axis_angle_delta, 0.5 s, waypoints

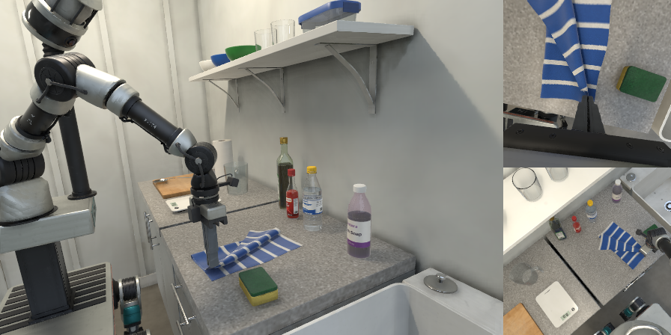R 381 443 42, 0 0 -100, 100 8 0, 2. Camera 1058 249 438, -88 42 -22, 44 89 -7

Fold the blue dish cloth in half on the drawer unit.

position: 0.6 -0.3 -2.1; rotation: -0.01 0.00 -1.00 20.9; gripper: 0.0
